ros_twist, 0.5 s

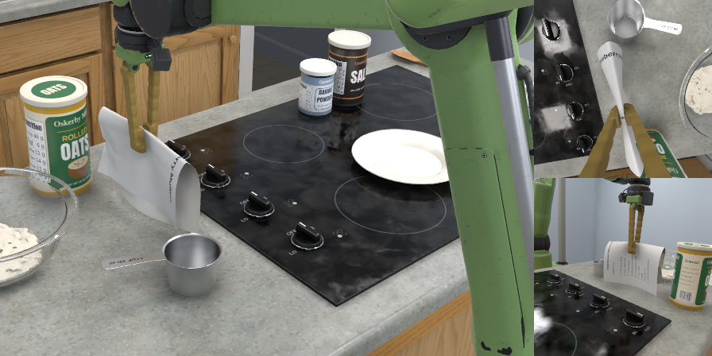R 796 -18 146, 0 0 -100, -1 100 0, 2. Camera -144 594 732, 63 -59 -50, -66 -75 5

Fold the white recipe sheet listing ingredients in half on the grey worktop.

twist: {linear: {x: 0.001, y: -0.054, z: 0.002}, angular: {x: 0.00, y: 0.00, z: 0.00}}
gripper: {position: 0.028}
